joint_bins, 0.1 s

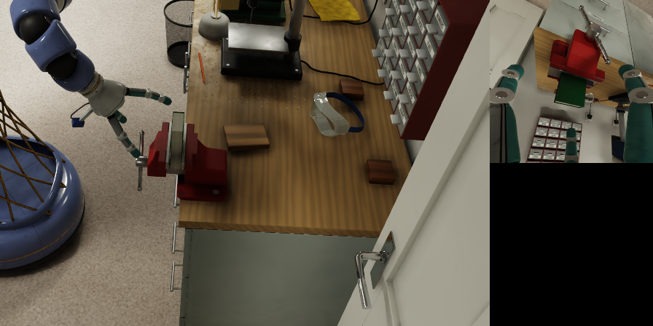R joints 55 -1 -30 33 -23 -37 -162, 584 -470 203, 64 10 -76, 6 98 18, 142, tips 0 -82 147, 71 41 147, -71 41 147. Torso joints 806. Camera 702 -1482 1161, 9 68 -72, 99 -2 11

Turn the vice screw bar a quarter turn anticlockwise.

139 124 136 127 152 130 124 255 128 128 128 128 128 128 128 128 128 129
